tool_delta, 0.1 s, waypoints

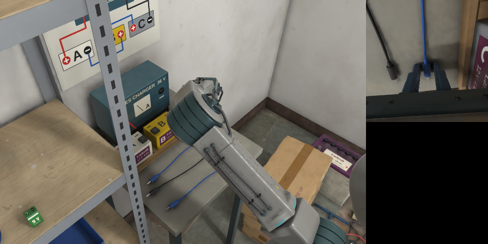R 99 892 827, 13 98 12, -68 0 74, 24. Base. Camera 907, 0 72 70, 100 1 0

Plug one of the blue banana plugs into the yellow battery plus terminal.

R500500499500500500476 B501500500
